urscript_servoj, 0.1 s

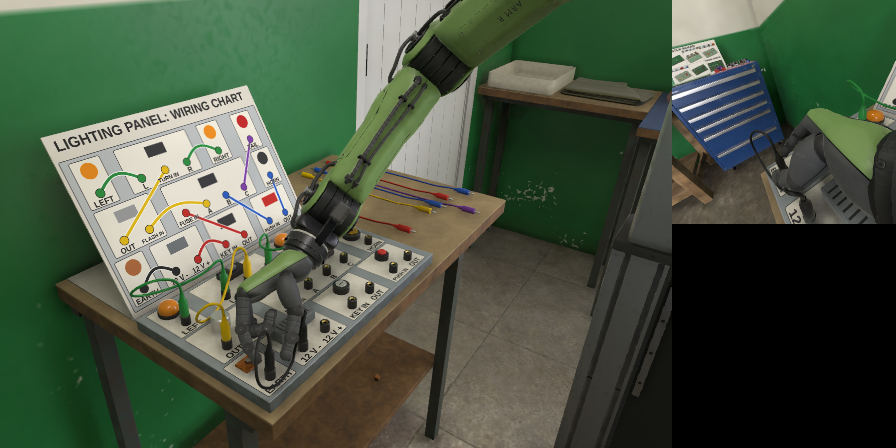R joints -34 49 84 10 108, 356 -423 876, 49 56 -67, 76 -65 1, 12, tips 15 28 124, 15 66 125, 7 44 71, -10 41 66. Torso joints 843. Camera 707 -44 1332, -70 -54 -47, -62 79 1
servoj([-0.6016, 0.8522, 1.4630, 0.1738, 1.8825])
rq_move(224)
set_thumb([0.015, 0.028, 0.124])
set_index([0.015, 0.066, 0.125])
set_middle([0.007, 0.044, 0.071])
set_ring([-0.010, 0.041, 0.066])
set_torso([0.843])

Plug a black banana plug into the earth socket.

servoj([-0.6028, 0.8521, 1.4640, 0.1727, 1.8819])
rq_move(225)
set_thumb([0.016, 0.028, 0.124])
set_middle([0.006, 0.044, 0.074])
